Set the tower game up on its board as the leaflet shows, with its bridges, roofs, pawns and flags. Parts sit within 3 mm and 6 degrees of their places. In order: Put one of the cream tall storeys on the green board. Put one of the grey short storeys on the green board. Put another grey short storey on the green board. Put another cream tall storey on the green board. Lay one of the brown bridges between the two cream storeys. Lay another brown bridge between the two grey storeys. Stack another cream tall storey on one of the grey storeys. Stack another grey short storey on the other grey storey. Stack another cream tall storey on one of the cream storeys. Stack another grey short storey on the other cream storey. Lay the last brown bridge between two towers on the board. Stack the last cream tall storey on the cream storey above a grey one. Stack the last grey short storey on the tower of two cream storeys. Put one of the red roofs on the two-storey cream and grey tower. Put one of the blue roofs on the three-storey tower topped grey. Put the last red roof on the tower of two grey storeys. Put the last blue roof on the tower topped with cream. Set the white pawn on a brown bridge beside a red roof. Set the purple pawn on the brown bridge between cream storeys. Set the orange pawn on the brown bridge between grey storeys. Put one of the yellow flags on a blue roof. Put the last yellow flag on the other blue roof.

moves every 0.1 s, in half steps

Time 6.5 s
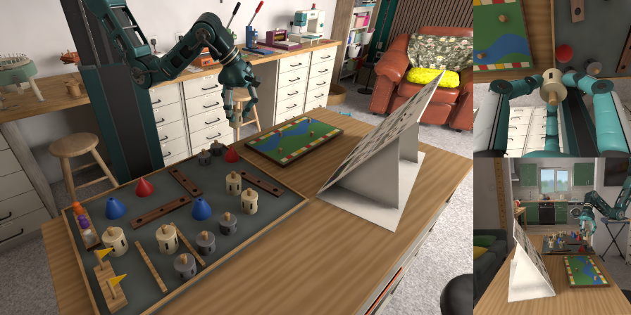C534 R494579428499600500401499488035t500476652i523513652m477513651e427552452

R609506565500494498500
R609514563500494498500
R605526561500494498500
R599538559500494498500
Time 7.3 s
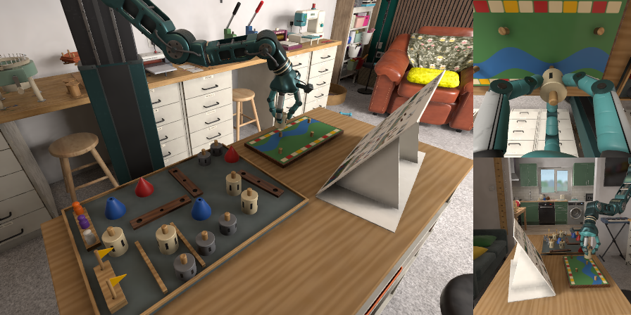C534 R533593452499600499402499481035t500476652i523513652m477513651e451536460

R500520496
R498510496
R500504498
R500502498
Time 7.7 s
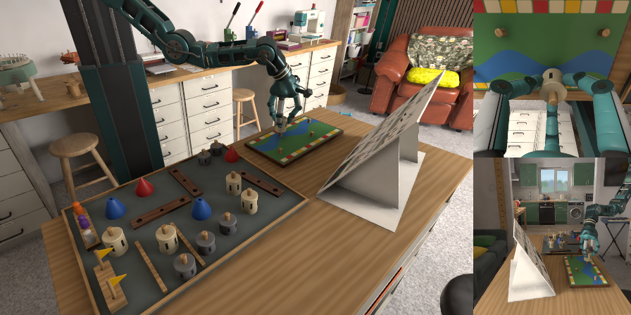C534 R534596452500600499402500481035t500476652i523513652m477513651e451536459

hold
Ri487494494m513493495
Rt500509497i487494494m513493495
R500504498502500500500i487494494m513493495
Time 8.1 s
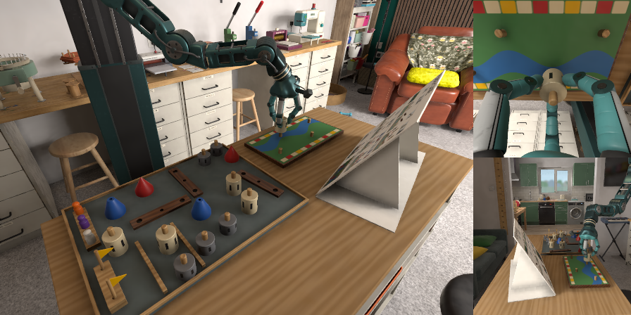C534 R534596451500600500402500481035t500476652i523513652m477513652e451536459

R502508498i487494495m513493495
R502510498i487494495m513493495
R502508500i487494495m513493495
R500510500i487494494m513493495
